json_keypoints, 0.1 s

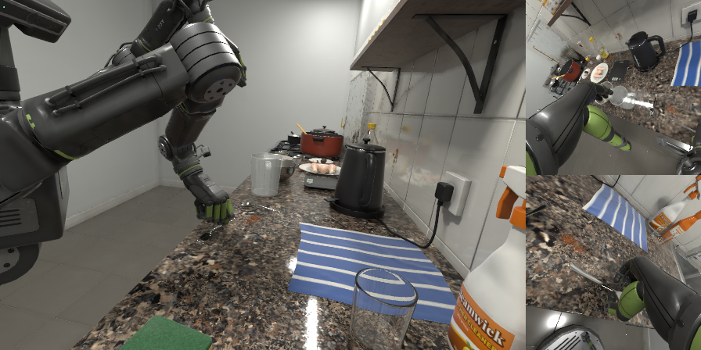R 401 -126 21, 0 0 -100, 54 -84 0, 9, tips 17 30 106, 18 64 108, 6 43 74, -10 40 66, -22 39 60. L 492 20 388, 0 0 -100, -100 0 0, 96, tips 15 12 123, 21 -106 124, 4 -106 125, -13 -107 122, -28 -104 102. Camera 156 -690 321, 55 80 -26, 83 -55 6
{"right": {"points": [400.9, -125.7, 140.5, 392.8, -113.5, 20.6, 408.4, -137.6, 20.5], "thumb": [17.4, 29.8, 106.4], "index": [17.6, 64.1, 107.9], "middle": [5.8, 43.1, 74.0], "ring": [-10.0, 40.3, 66.1], "little": [-21.7, 38.9, 60.1]}, "left": {"points": [492.0, 19.8, 508.0, 433.8, 19.8, 388.1, 549.8, 19.9, 387.9], "thumb": [15.0, 12.0, 123.1], "index": [21.1, -105.6, 124.2], "middle": [3.9, -106.2, 125.3], "ring": [-12.6, -106.9, 121.5], "little": [-28.2, -104.4, 102.2]}}

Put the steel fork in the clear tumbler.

{"right": {"points": [401.4, -127.2, 136.6, 393.2, -114.9, 16.6, 408.9, -139.3, 16.5], "thumb": [17.5, 29.6, 106.4], "index": [17.5, 64.3, 107.8], "middle": [5.7, 43.1, 74.2], "ring": [-10.1, 39.7, 66.0], "little": [-21.4, 38.9, 60.2]}, "left": {"points": [491.9, 19.6, 508.0, 433.8, 19.7, 388.0, 549.8, 19.7, 388.0]}}
